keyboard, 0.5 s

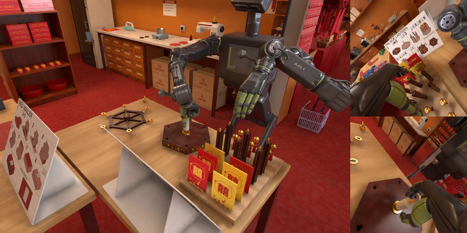R 54 552 907, 0 100 0, 39 0 92, 45, tips 15 17 124, 23 77 126, 7 77 125, -10 40 66, -22 39 59. L 258 385 730, 0 100 0, 68 0 73, 96, tips 15 12 123, 21 -106 124, 4 -106 125, -13 -107 122, -28 -104 102. Base. Camera 626, 0 50 87, 100 0 0

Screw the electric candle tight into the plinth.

R> q1 x12 thumb 0 9 0 index 0 -10 0 middle 0 -9 0
